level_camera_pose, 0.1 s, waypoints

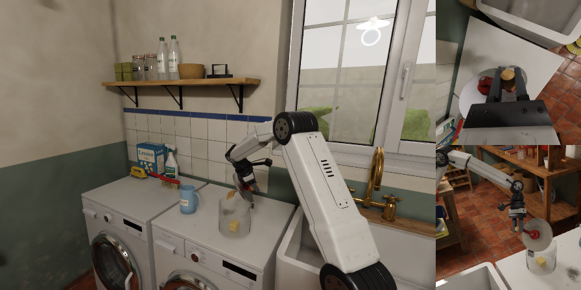R 159 387 836, 51 82 27, 3 29 -96, 20. Camera 647, 0 24 97, 100 0 0
R540597459551582527503529404020

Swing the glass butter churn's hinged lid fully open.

R548599458523592530491533406000
